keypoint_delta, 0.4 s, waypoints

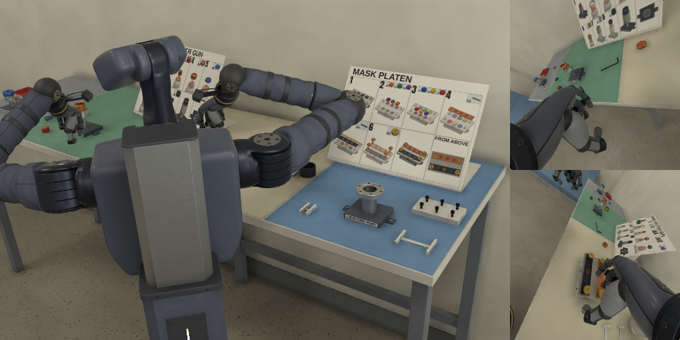R -157 632 1461, 0 100 1, -62 -1 78, 44, tips 15 6 120, 15 86 121, 6 43 74, -10 40 66, -21 39 59. L -582 665 1563, 0 100 0, 0 0 -100, 26, tips 16 -18 107, 16 -76 108, 6 -43 74, -10 -40 66, -21 -39 59. Base. Camera 785, -2 45 89, 100 5 0

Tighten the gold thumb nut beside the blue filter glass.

R498488493503500495497500501t500499501i500501501m500500499r500499499l500500500 L500501499499500496499500505t499500500i500500500m500500500r500500500l500500500 B500500500
